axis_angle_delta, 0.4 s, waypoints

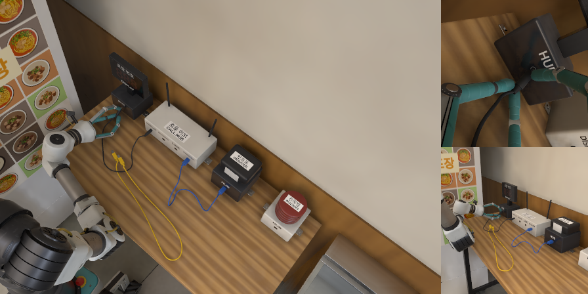R 621 109 21, 91 -10 -39, 10 -88 47, 18, tips 0 -6 200, 27 16 200, -7 4 199. Base. Camera -18 -569 1335, 48 18 -86, 49 -86 10

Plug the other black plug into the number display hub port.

position: -0.3 0.1 0.6; rotation: -0.06 0.13 -0.99 0.6; gripper: 1.7; thumb: 0.0 0.0 0.0; index: 0.0 0.0 0.0; middle: 0.0 0.0 0.0
base: 0.1 0.1 0.0
